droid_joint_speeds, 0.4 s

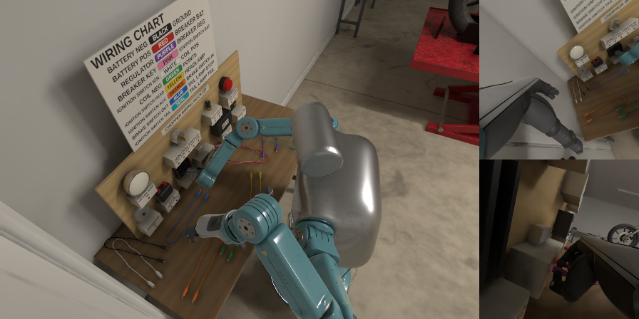R joints 100 -2 -129 62 -109 111 -6, 591 -209 855, 35 -48 -80, -26 -87 41, 1, tips 16 34 106, 18 56 109, 7 45 63. L joints 33 124 32 107 125 -92 32, 328 341 1283, 0 0 -100, -100 0 0, 96, tips 15 12 123, 21 -106 124, 4 -106 125. Torso joints 233. Base. Camera 171 576 1927, 20 -59 -78, -97 -25 -6

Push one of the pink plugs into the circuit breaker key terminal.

[0.02, 0.02, 0.01, 0.08, 0.01, 0.03, 0.05, 1.00, 0.000, -0.010, 0.005, -0.003, 0.007, 0.005, 0.000, 0.000, 0.000, 0.01, 0.00, 0.00, 0.00, 0.00, -0.01, 0.00, 0.00, 0.000, 0.000, 0.000, 0.000, 0.000, 0.000, 0.000, 0.000, 0.000, 0.000, 0.000, 0.000, 0.000]
